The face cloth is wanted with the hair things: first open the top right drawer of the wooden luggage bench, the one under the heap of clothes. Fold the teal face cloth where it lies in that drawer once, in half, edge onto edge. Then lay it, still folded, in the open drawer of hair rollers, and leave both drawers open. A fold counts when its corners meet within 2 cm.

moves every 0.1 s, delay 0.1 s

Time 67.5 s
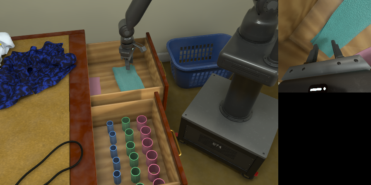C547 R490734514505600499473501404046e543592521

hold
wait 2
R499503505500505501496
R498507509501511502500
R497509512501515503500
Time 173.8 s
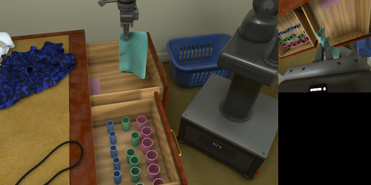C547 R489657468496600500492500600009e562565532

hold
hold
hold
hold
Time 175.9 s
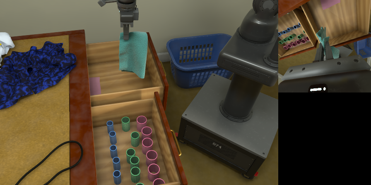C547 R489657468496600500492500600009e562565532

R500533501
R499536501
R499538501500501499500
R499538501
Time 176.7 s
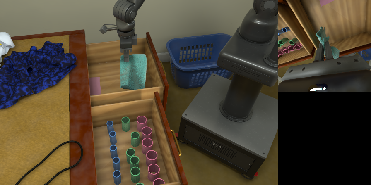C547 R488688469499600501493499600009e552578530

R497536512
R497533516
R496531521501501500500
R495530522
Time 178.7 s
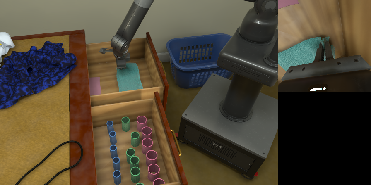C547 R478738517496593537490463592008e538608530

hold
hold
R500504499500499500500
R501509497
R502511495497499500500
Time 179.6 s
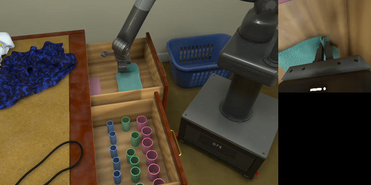C547 R479743514496595531488469594008e538611531

R505506489483499497500
R505506490482499497500
R505505490483498497500
R504504493488499498500
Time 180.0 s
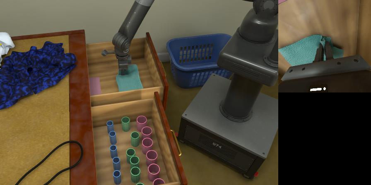C547 R480744511498599514486486598009e540613542

hold
hold
hold
R501498500
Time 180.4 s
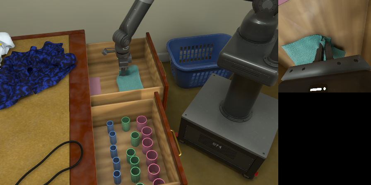C547 R481744509499600501485499599009e542614548

R500491503498499498500
R498489508
R496489512499500499500
R496491514e506500513
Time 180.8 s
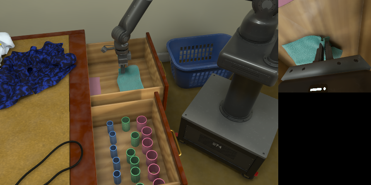C547 R480740511501600499484501599008e543614550

R495492514e505501512
R497496509e503500506
R499498503
hold
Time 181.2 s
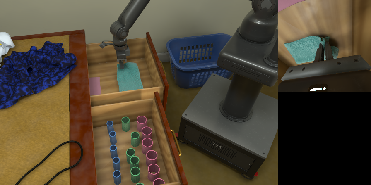C547 R479738515501600499485501599008e545614554

hold
R501488497499500500500
R502476493
R502467491499500500500
R502465489498500500500
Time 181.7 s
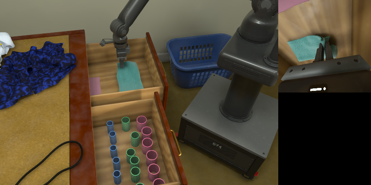C547 R479733514501600498485502599008e546610554

R502463488
R503463486499500500500
R504465484498500500500
R504466481498500501500
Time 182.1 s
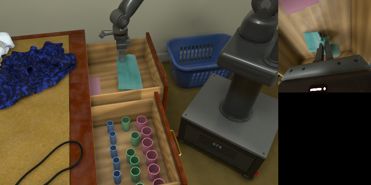C547 R480718509500600497485503599008e549599554

R505467479498500501500
R505468476
R505469477498500501500
R505468476498500501500
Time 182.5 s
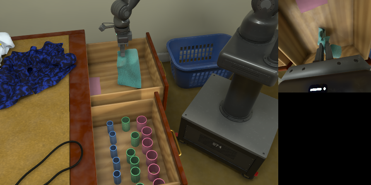C547 R482705501499600495485505599008e553590551

R504467478498500501500
R504465477498500500500
R504462478498500500500
R504460477498500500500e509484495
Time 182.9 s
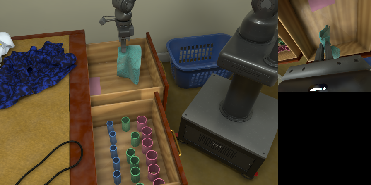C547 R484689490497600492485507599008e556581548

R505460478498500500500
R504460477498500500500
R504463474498500500500
R505466469498500500500
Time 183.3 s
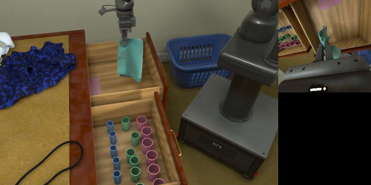C547 R486672481497599490485509598008e560573545

R507473461498499500500
R508478454498499500500
R508485449497499500500
R508490446497499500500
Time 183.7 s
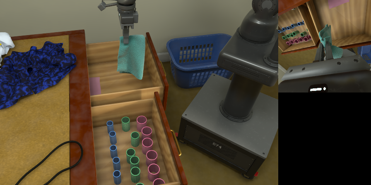C547 R489660465497599488484511598008e561569537

R509493445497499500500
R509493445497499500500
R508494445497499500500
R508495444497499499500
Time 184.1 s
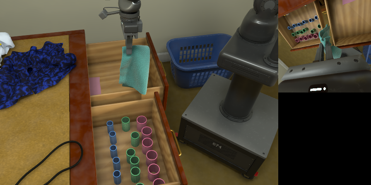C547 R493657442497599485483515597008e557569525

R508496444496499499500
R508497445495499500500
R508499444493499500500
R507500443492498500500
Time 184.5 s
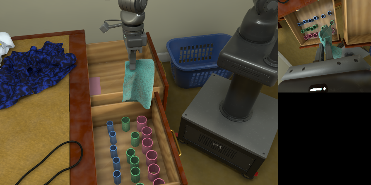C547 R497655418498598480482519597008e553573511

R507501444492498500500
R507501444492499500500
R507501443491499501500
R507501443491499500500e494520470
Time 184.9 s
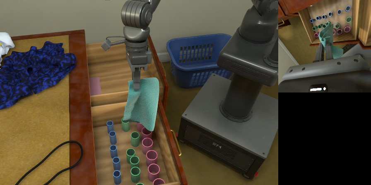C547 R500655394499596470480529594008e550579497

R507501444492499500500e495521468
R507502445492499500500e497521466
R507501448492499500500e500519468
R505501453493500500500e501519471
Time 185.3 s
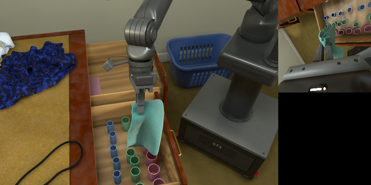C547 R503656370500592460479539590008e548588483

R505501459494500500500
R504502464496499500500
R504503466497499500500
R504504465497500500500
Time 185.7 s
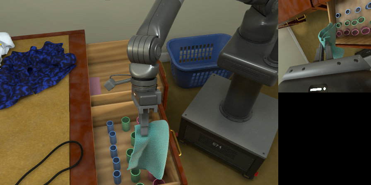C547 R505657354501589454479545587008e549596470

R504503465497500500500
R504503466497499500500
R503503470497499500500
R502503475497500500500
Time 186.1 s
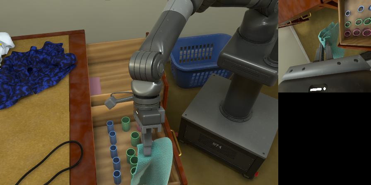C547 R507659339502587451478548585008e554604455

R501501485
hold
R500499500499500500500
hold
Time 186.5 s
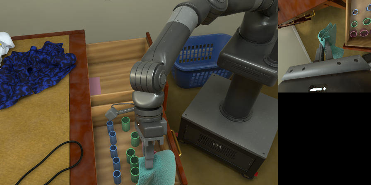C547 R508660330502586449478550584008e557609448

hold
hold
hold
hold
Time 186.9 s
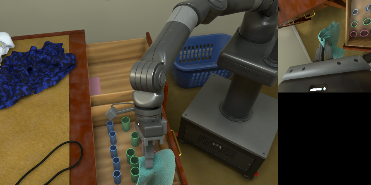C547 R508660330502586449478550584008e557609448

hold
hold
hold
hold
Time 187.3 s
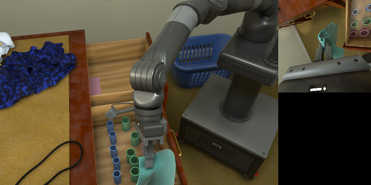C547 R508660330502586449478550584008e557609448

hold
hold
hold
hold
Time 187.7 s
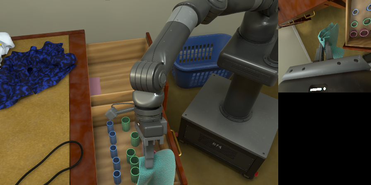C547 R508660330502586449478550584008e557609448

hold
hold
hold
hold
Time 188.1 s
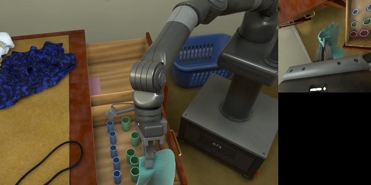C547 R508660330502586449478550584008e557609448

hold
hold
hold
hold
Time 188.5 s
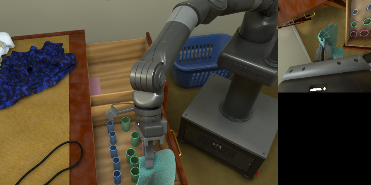C547 R508660330502586449478550584008e557609448

hold
hold
hold
hold
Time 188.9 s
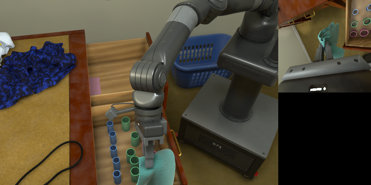C547 R508660330502586449478550584008e557609448

hold
hold
hold
hold
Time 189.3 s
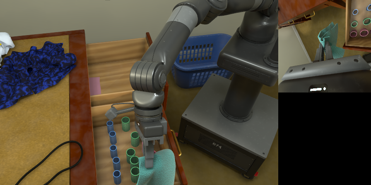C547 R508660330502586449478550584008e557609448

hold
hold
R500510501502500500500
R500522502505500500500
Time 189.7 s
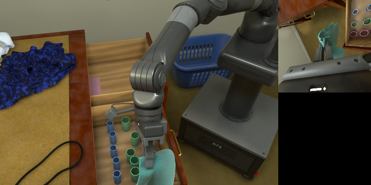C547 R508660330502586449478550584008e557609448

R500531503506500499500
R500532505507500499500
R500532509508500500500
R498529516509500501500
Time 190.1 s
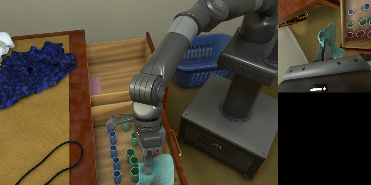C547 R508669332503589455479544587008e559615444

R496524523509500500500
R495519528508500500500
R495516530507500500500
R495517530507500500500
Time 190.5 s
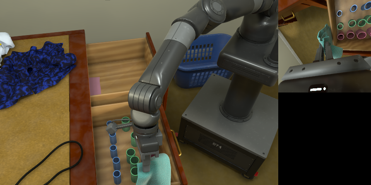C547 R507682341502594467478533592008e556616446

R496519529507500499500
R496521527506500499500
R496523525506500500500e491505512
R496525523506500500500
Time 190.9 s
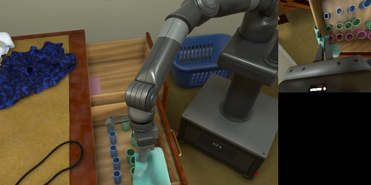C547 R505690353503597475478525594008e552614454

R496526521506500500500
R496527521505500499500
R497524518505500499500
R498518515504500500500
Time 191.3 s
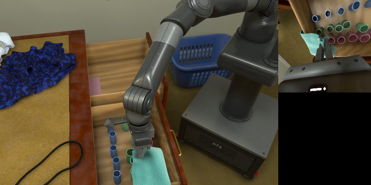C547 R503700361503598482478518596008e549618457

R499510508
hold
R500500500501500500500
hold
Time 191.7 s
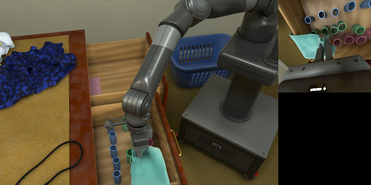C547 R502707366503599486478515597008e548619458

hold
hold
hold
hold
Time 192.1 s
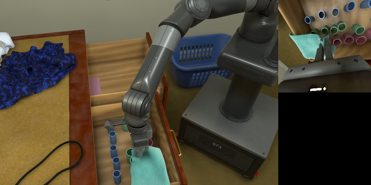C547 R502707366503599486478514597008e548619458

hold
hold
hold
hold
